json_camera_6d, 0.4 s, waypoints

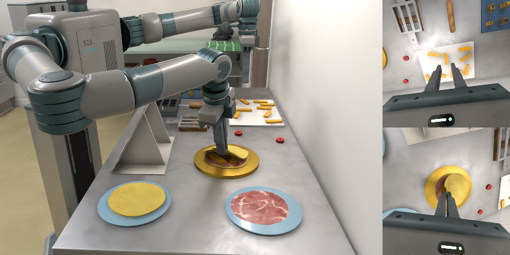R 86 59 898, 15 78 60, 44 -60 67, 4. L 207 -188 1236, 2 91 40, 9 -40 91, 31. Camera 478, -2 -91 -41
{"right": {"position": [0.086, 0.059, 0.898], "rotation": [-0.886, -0.168, 0.432, 0.440, -0.597, 0.671], "gripper": 0.004}, "left": {"position": [0.207, -0.188, 1.236], "rotation": [-0.996, -0.013, 0.088, 0.086, -0.403, 0.911], "gripper": 0.031}}

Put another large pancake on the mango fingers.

{"right": {"position": [0.079, 0.073, 0.889], "rotation": [-0.886, -0.172, 0.431, 0.436, -0.625, 0.647], "gripper": 0.005}, "left": {"position": [0.207, -0.188, 1.236], "rotation": [-0.996, -0.012, 0.089, 0.086, -0.404, 0.911], "gripper": 0.031}}
